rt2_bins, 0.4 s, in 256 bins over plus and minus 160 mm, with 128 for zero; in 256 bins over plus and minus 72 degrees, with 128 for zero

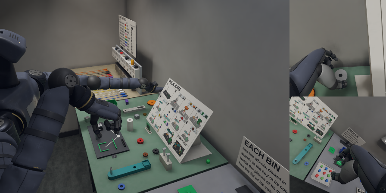R 421 -300 364, 0 0 -100, 98 19 0, 23, tips 14 21 124, 15 74 125, 6 43 74, -10 40 66, -21 39 59. L 828 374 66, 40 -31 -86, -83 -51 -21, 45, tips 15 -5 124, 15 -88 125, 6 -43 74, -10 -40 67, -21 -39 60. Base. Camera 426 -872 788, 17 87 -47, 98 -18 1

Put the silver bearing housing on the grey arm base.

0 128 128 128 128 128 128 193 128 128 128 128 128 128 128 128 128 128 128 128 128 128 128 126 130 102 128 129 127 134 128 128 128 128 128 128 128 128 128 128 128 128 128 128 128 128 128 128
